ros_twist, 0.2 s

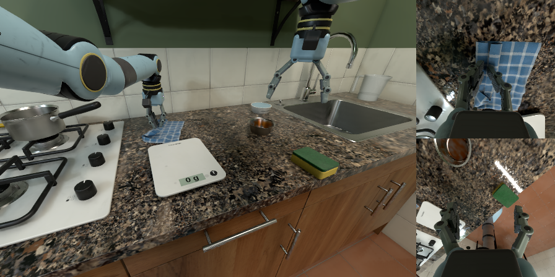R 641 6 170, 0 0 -100, 0 -100 0, 104. L 642 482 11, 8 7 -99, 41 -91 -3, 9. Head 24 29. Camera 155 37 289, 80 36 -48, 41 -91 0

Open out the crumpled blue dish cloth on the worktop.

right_twist: {linear: {x: -0.001, y: 0.001, z: 0.000}, angular: {x: 0.00, y: 0.00, z: 0.00}}
right_gripper: {position: 0.104}
left_twist: {linear: {x: 0.029, y: -0.064, z: -0.002}, angular: {x: -0.07, y: -0.04, z: 0.00}}
left_gripper: {position: 0.046}
head: {pan: 0.00, tilt: 0.00}
